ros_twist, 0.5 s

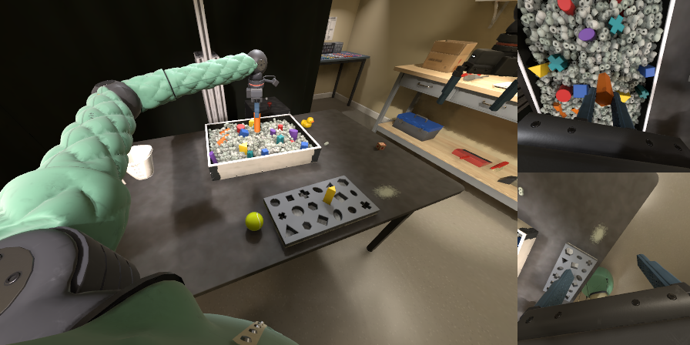R 834 -303 399, 0 0 -100, 0 -100 0, 110. L 867 373 233, 0 0 -100, -91 -42 0, 26. Base. Head 24 42. Camera 140 35 588, 67 30 -68, 41 -91 0

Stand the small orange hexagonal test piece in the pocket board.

right_twist: {linear: {x: 0.000, y: 0.000, z: 0.000}, angular: {x: 0.00, y: 0.00, z: 0.00}}
right_gripper: {position: 0.110}
left_twist: {linear: {x: -0.096, y: -0.090, z: -0.011}, angular: {x: 0.00, y: -0.01, z: -0.02}}
left_gripper: {position: 0.015}
cmd_vel: {linear: {x: 0.000, y: 0.000}, angular: {z: 0.000}}
head: {pan: 0.00, tilt: 0.00}
